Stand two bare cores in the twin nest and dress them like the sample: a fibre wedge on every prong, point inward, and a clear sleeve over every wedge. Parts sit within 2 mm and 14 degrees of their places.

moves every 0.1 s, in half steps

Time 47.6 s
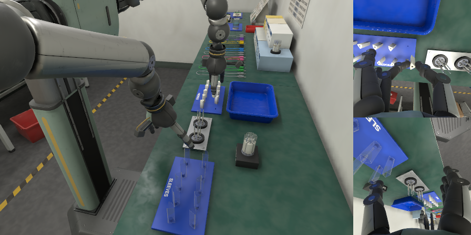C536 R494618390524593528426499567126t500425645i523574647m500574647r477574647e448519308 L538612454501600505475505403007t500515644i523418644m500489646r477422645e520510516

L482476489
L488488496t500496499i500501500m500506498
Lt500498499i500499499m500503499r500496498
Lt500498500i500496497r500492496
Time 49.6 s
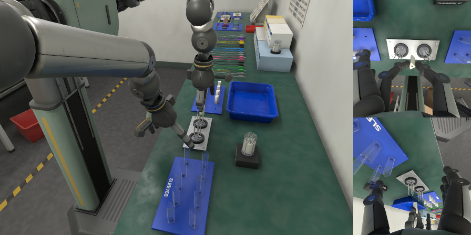C536 R494618390524593528426499567126t500425645i523574647m500574647r477574647e448518309 L521610418501600502471502404008t500515645i523410639m500489646r477410638e520510486

L477508463
L487510478498500500500
L492508488
L494504492
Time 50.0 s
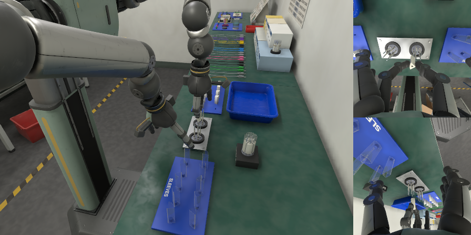C536 R494618390524593528426499567126t500425645i523574647m500574647r477574647e448518309 L518612413500600501470501404008t500515645i523410639m500489646r477410638e520512480

L496502496
hold
hold
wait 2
L496502502
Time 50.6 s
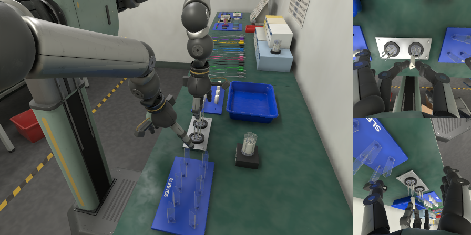C536 R494618390524593528426499567126t500425645i523574647m500574647r477574647e448518309 L518613412500600501470501404008t500515645i523410639m500489646r477410638e520512479

L496506504
L496506504
hold
L498498502
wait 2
